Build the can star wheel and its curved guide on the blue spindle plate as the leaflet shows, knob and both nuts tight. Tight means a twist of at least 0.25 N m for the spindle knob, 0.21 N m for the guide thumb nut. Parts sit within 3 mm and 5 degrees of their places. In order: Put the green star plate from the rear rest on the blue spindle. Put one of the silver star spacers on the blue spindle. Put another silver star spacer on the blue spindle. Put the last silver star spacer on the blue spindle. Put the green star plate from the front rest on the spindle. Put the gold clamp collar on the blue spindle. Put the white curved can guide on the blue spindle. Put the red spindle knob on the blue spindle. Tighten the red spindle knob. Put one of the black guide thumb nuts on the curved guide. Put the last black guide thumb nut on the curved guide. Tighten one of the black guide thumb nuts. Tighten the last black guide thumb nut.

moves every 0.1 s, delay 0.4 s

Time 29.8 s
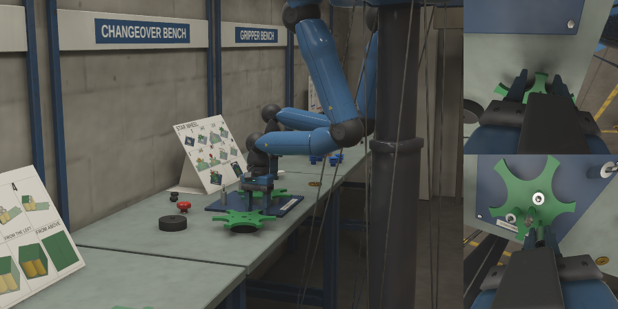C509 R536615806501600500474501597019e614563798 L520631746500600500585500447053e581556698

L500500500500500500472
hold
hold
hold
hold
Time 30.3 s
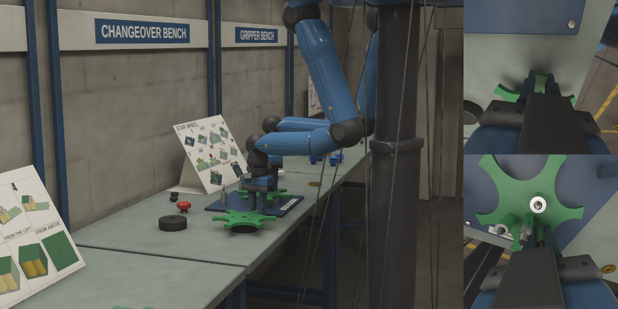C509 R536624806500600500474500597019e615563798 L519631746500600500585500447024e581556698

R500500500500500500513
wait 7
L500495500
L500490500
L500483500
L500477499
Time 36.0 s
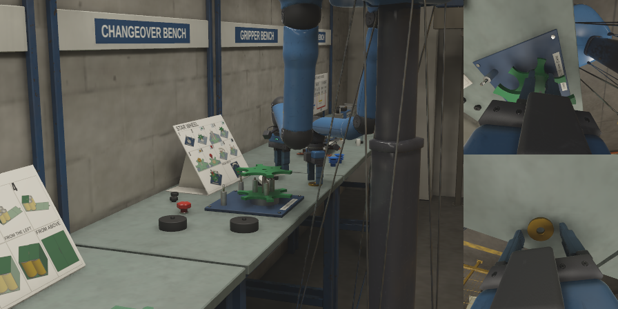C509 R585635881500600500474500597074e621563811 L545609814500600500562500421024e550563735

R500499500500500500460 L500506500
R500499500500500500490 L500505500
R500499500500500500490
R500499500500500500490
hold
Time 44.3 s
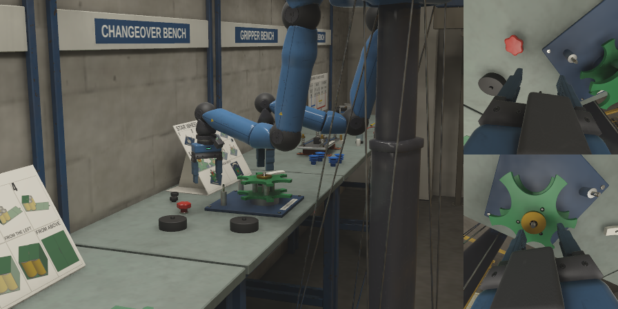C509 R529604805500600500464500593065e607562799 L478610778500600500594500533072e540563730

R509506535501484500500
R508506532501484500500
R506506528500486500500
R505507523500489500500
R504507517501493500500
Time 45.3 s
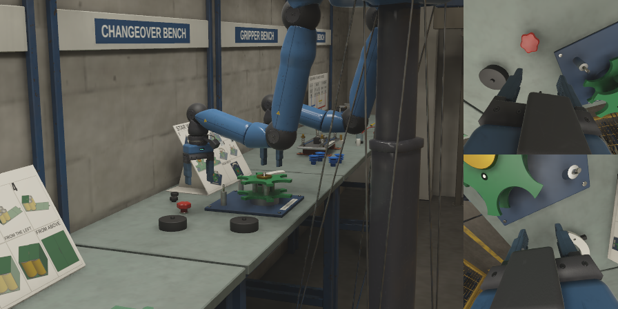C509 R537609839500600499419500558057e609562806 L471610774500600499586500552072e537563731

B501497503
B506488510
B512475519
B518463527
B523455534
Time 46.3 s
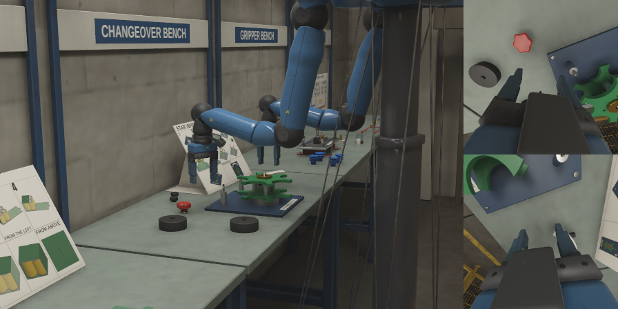C509 R535610852500600500413500549057e609562823 L476609780500600500580500560072e544563742

B508483514
hold
hold
hold
hold
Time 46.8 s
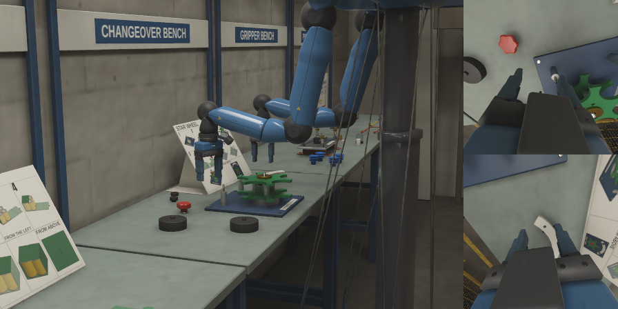C509 R530610868500600500408500538057e607562848 L480610789500600499573501569072e553563760

hold
hold
R501503507 L495503499500495500500
R502506512 L490507495500490500500
R502512521 L485510493500486500500
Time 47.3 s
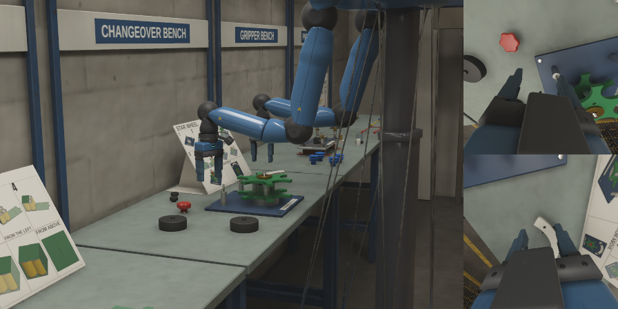C509 R530609867500600500407500538057e607562849 L480610788500600500572500569072e554563760

R503517531 L482513492500483500500
R503521539 L481513493500482500500
R504523544 L481513494500481501500
R505522542 L481513493500481501500
R504519536 L481513492500482500500
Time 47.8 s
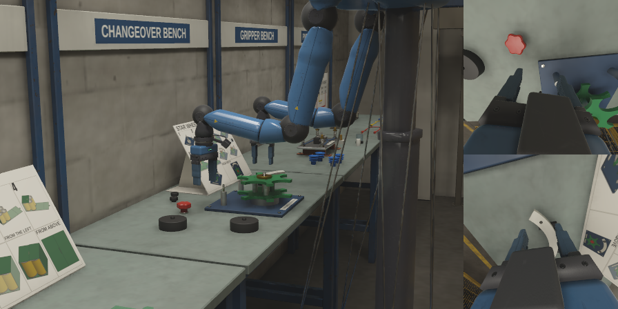C509 R531614875500600500407500538057e607562851 L475613786501600500559500580072e550562761

R503513525 L481513492500482501500
R502507515 L482512492500482501500
R501503507 L485510493500485500500
L488508495500489500500
R500500500 L493504498500494501500
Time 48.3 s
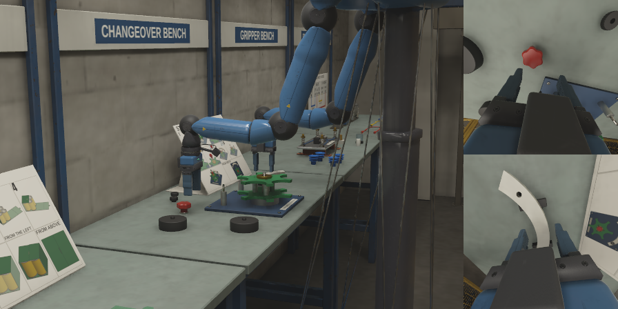C509 R533625895500600499407500538057e603560858 L465620783501600500530500595072e542560762

hold
hold
L501499500500500500500
R500500499 L501501500
R501505498 L501505499500501500500
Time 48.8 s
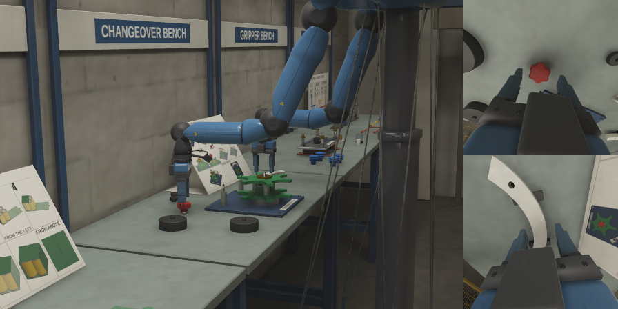C509 R533627899500600500407500538057e602559860 L457626780500600500506500600072e535557762

R502511498 L501509499500502500500
R501513498 L501516499500502500500
R500512499500500500460 L501521499
R500507500500500500460 L500518499
R500502500500500500460 L500512500
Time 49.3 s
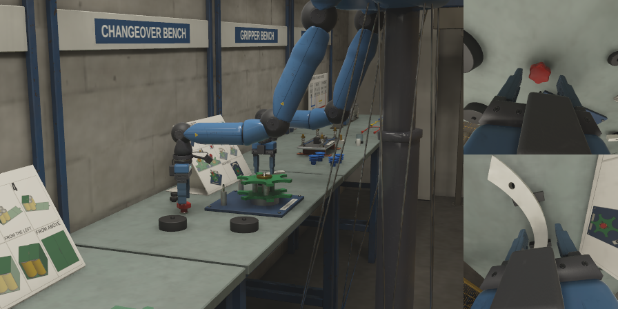C509 R534629899500600500407500538057e602559860 L458627780500600500507500600072e535557762

L500505500
hold
R501499500500500500460
R501500500500500500468 L501500500500500500460
L501500500500500500460
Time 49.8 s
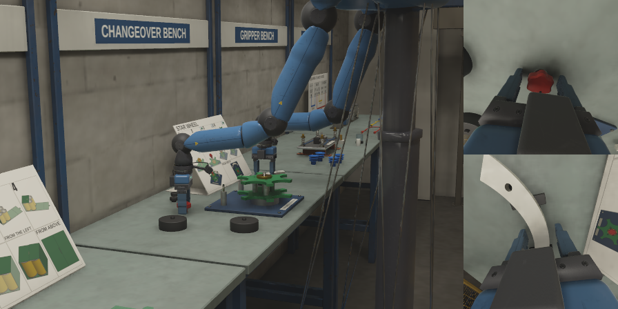C509 R534633898500600500407500538051e602559860 L458636779500600500508500600072e533557763

L500500500500500500460
hold
hold
L500500500500500500460
L501500500500500500460
L501500500500500500490
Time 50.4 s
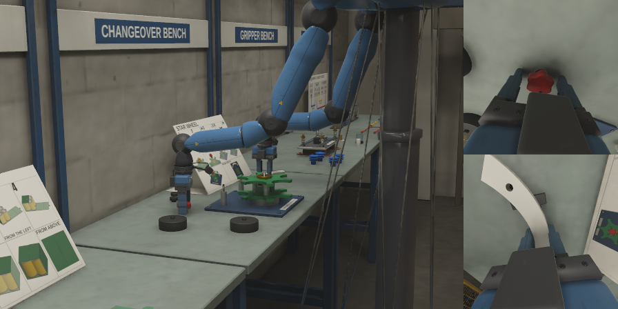C509 R534633898500600500407500538032e602559860 L458636779500600500508500600072e533557763

L500500500500500500490
L500500500500500500490
hold
hold
hold
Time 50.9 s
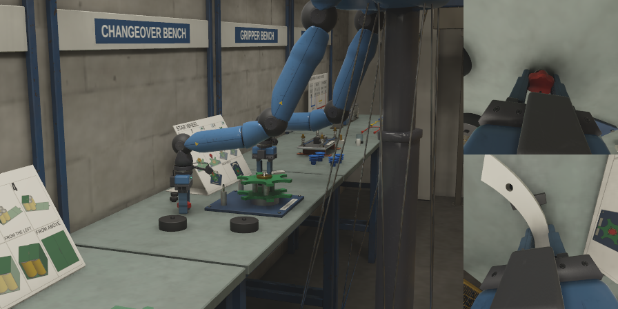C509 R534633898500600500407500538032e602559860 L458636779500600500508500600046e533557763

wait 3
L500494500
L501486500500498500500
L504474501500487500500
L510463503500475500500
L519463506500469500500
L527468509500466500500
L533474511500464499500
L538479513500463499500
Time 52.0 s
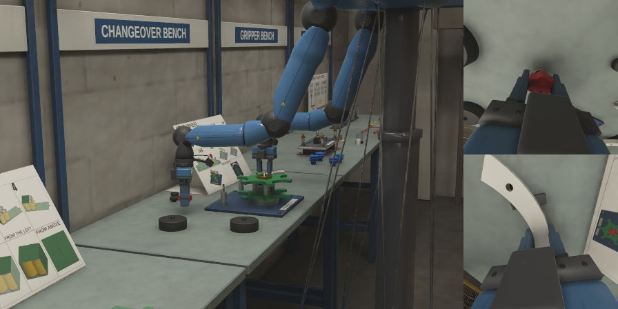C509 R534633898500600500407500538032e602559860 L459627780500600500494500600046e536558762

L544484514500463499500
L549487515500463500500
L551488516500463500500
L552489516501464499500
L551490516501464499500
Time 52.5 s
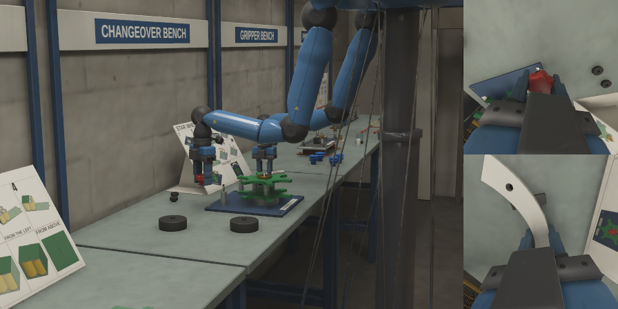C509 R534633898500600500407500538032e602559860 L477612785500600499433500574046e550562761

L550490516500464500500
L547491515500463500500
L542493514501463499500
L537496512501468499500
L532498510500476499500
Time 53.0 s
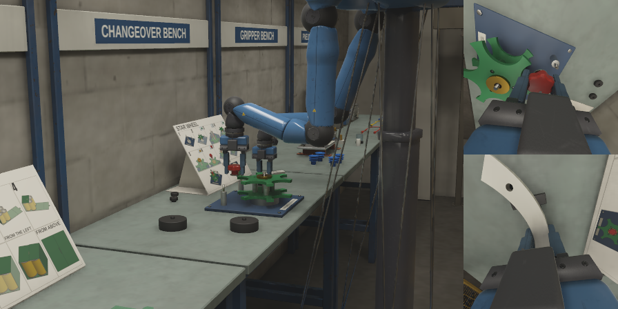C509 R534633898500600500407500538032e602559860 L502606793500600500402500520046e570564754

L524501508500484499500
L515503505500491500500
L508503502
hold
hold
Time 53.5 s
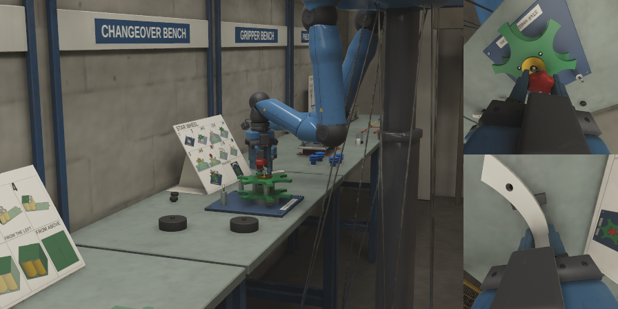C509 R534633898500600500407500538032e602559860 L525603800500600499409499457046e579563745

hold
L499502501
L499505501
L500505501
L500505500
L500505500
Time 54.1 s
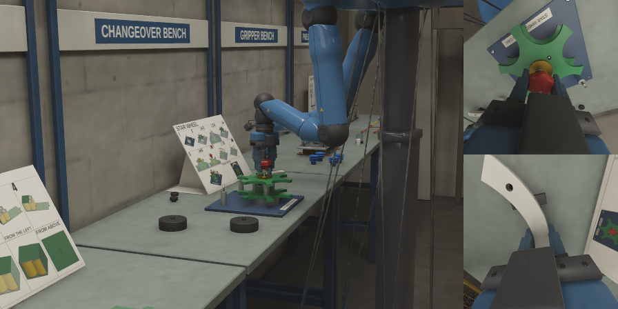C509 R534633898500600500407500538032e602559860 L528604801500600499412499453046e580563743

L500506499
L500506499501500499500
hold
hold
L500503499
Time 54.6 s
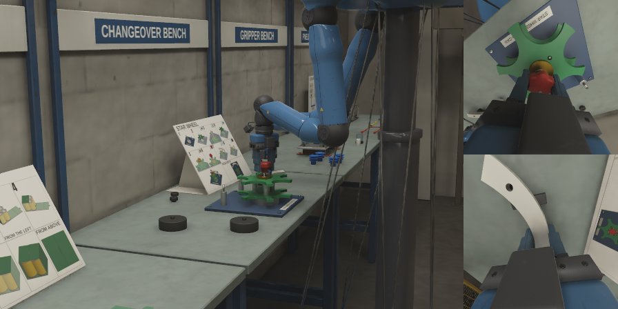C509 R534633898500600500407500538032e602559860 L528605801499600499412499453046e580563743

L500499499
L500496499
L500492500
hold
hold
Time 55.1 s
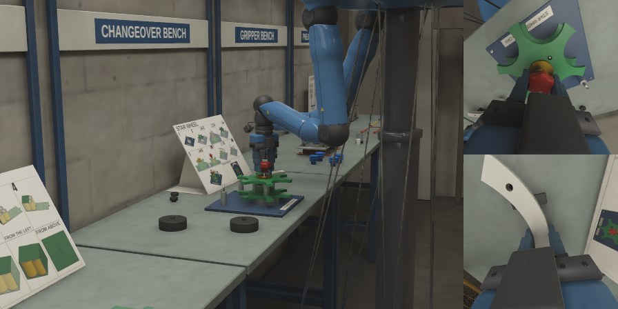C509 R534633898500600500407500538032e602559860 L528605801500600500412500453046e580563743

hold
L500502500
L500504500
L500506500
L500506500
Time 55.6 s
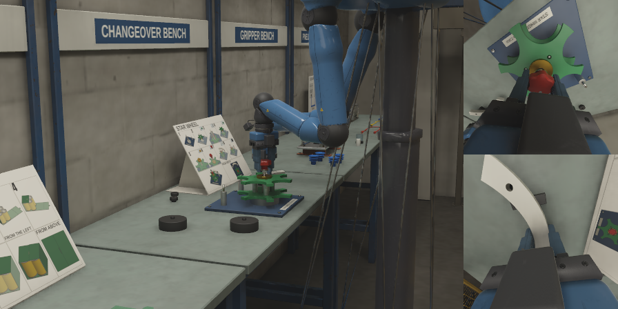C509 R534633898500600500407500538032e602559860 L528604801500600500412500453046e580563743

L500505500
L500504501
hold
L500500501
hold
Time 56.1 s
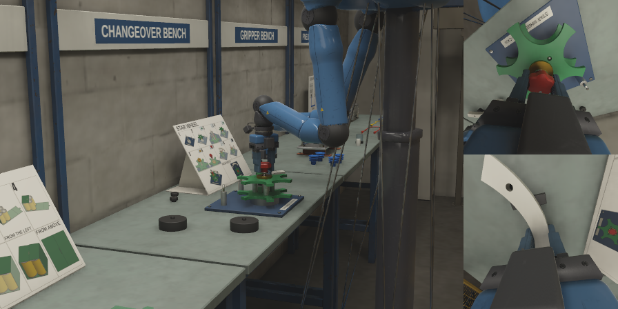C509 R534633898500600500407500538032e602559860 L528606801500600500412500453046e580563743

hold
L500500501500523500500
L500500501500546500500
L500500501500553500500
L500500501500554500500
L500500501500555500500
L500500501500555500500
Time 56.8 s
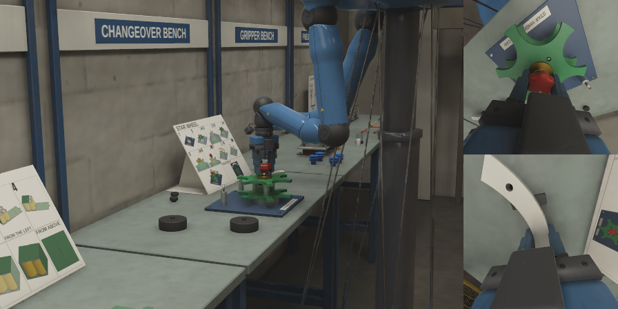C509 R534633898500600500407500538032e602559860 L528607801500600500406500466046e580563742

L500500501500554500500
L500500501500554500500
L500500501500554500500
L500500501500555500500
L500500501500555500500
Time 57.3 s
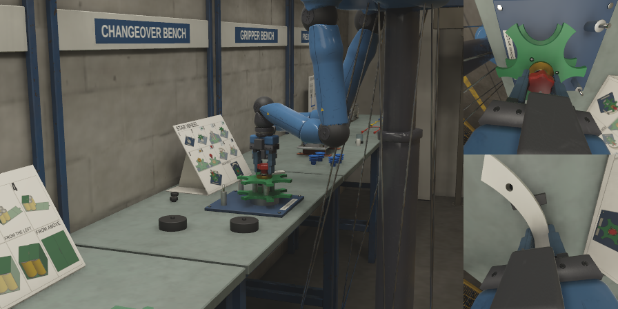C509 R534633898500600500407500538032e602559860 L528607801500600500423500563046e580563742

L500500501500554500500
L500500501500554500500
L500500501500555500500
L500500501500555500500
L500500501500554500500
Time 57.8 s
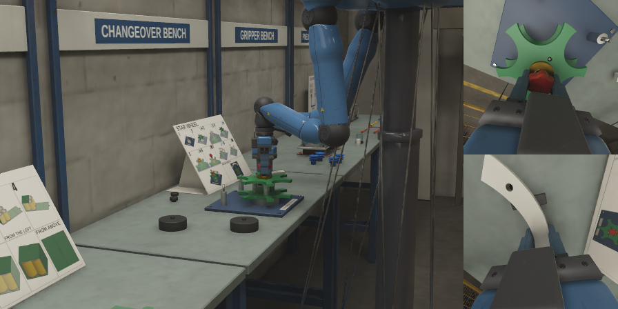C509 R534633898500600500407500538032e602559860 L528607801500600500516500599046e580563742

L500500501500554500500
L500500501500554500500
L500500501500554500500
L500500501500555500500
L500500501500555500500
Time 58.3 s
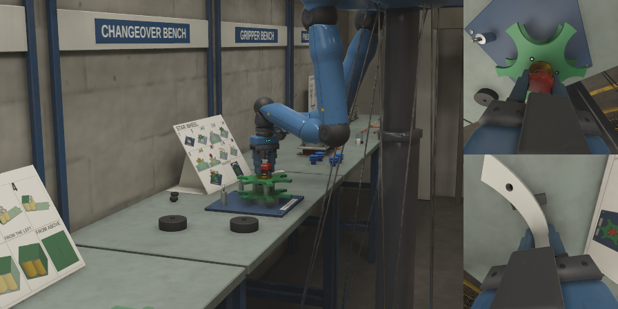C509 R534633898500600500407500538032e602559860 L528607801500600500593500537046e580563742

L500500501500554500500
L500500501500554500500
L500500502500555500500
L500500502500554500500
L500500502500554500500
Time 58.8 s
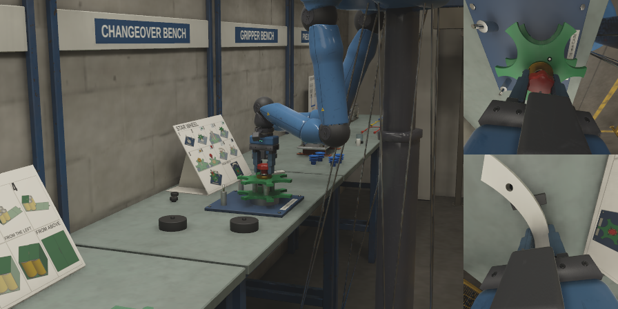C509 R534633898500600500407500538032e602559860 L528607801500600500584500446046e580563742

L500500501500554500500
L500500501500550500500
L500500501500531500500
hold
L500500501500502500500
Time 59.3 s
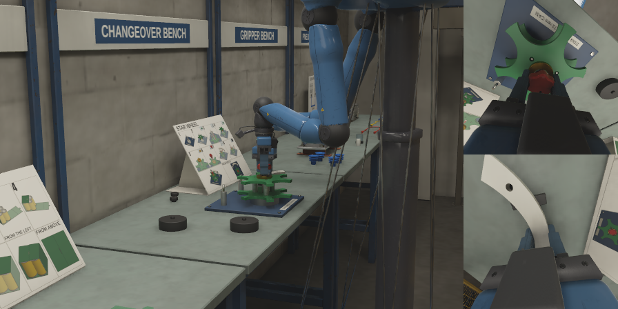C509 R534633898500600500407500538032e602559860 L528607801500600500486500401046e580563742

hold
hold
L500501501500499500512
hold
hold
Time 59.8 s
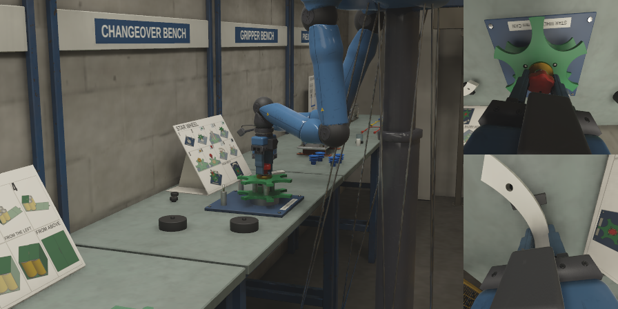C509 R534633898500600500407500538032e602559860 L528607801500600500441500419046e580563742

hold
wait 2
L500499500500496500500
L500499500500477500500
L500499500500458500500
L500500500500450500500
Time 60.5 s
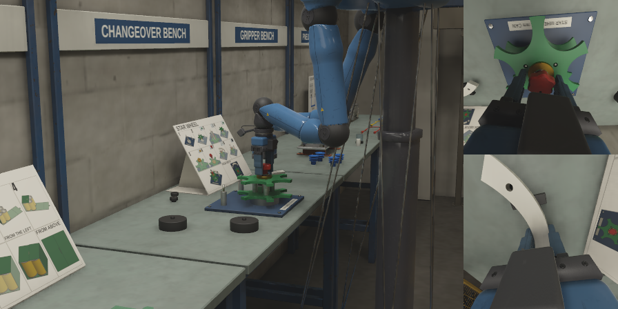C509 R534633898500600500407500538032e602559860 L528608801500600500441500419058e580563742

L500500500500448500500
L501500499499448500500
L501499499499448500500
L500499500500448500500
L500500500500448500500
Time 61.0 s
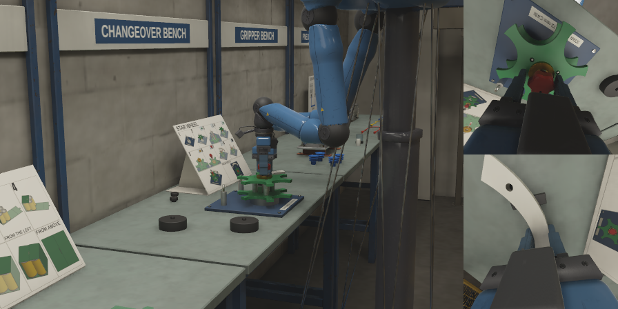C509 R534633898500600500407500538032e602559860 L528607801500600500502500400058e580563742

L500500500500448500500
L500500500500448500500
L500500500500448500500
L500500500500448500500
L500499500500448500500
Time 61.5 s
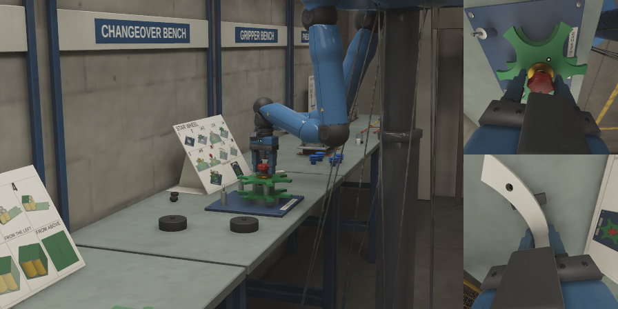C509 R534633898500600500407500538032e602559860 L528607801500600500580500440058e580563742

L500499500500448500500
L500500500500448500500
L500500500500448500500
L501500500500448500500
L501500500500448500500
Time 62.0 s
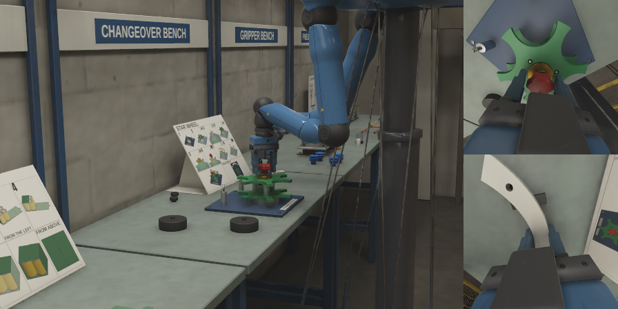C509 R534633898500600500407500538032e602559860 L528607801500600500590500544058e580563742

L500500500500448500500
L500499500500448500500
L500499500500448500500
L500500500500448500500
L500500500500448500500
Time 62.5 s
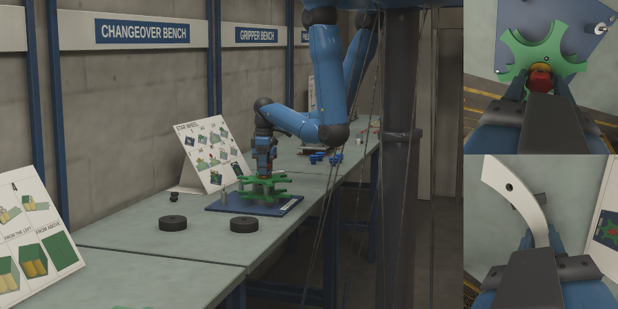C509 R534633898500600500407500538032e602559860 L528607801500600500510500599058e580563742

L500499500500448500500
L500499500500448500500
L500500500500452500500
L500500500500471501500
L500500500500490501500
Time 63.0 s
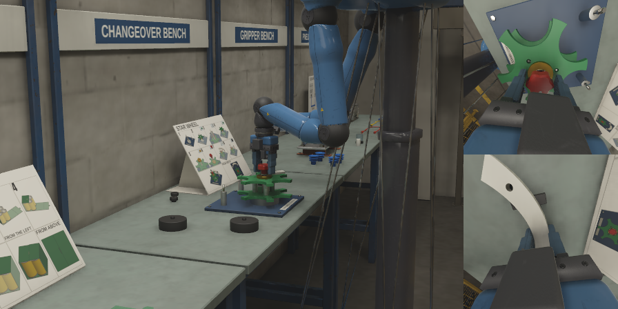C509 R534633898500600500407500538032e602559860 L528607801500600500421500562058e580563742

hold
hold
L500500499500501500460
L500500499500501500460
L500500500500500500460
